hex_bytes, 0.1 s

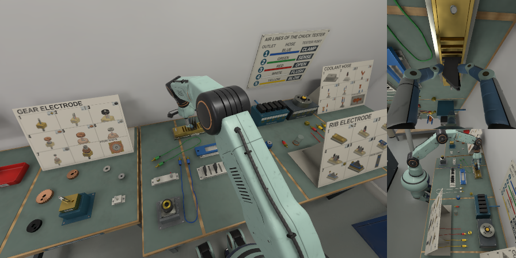R -7 575 603, 26 96 12, 19 -18 97, 91, tips 0 -26 146, 20 11 146, -98 57 127. Base. Camera 650, 0 72 69, 100 0 0

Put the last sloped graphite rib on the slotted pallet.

80980C82183B7F87ED769800800800800800800800800800800800800
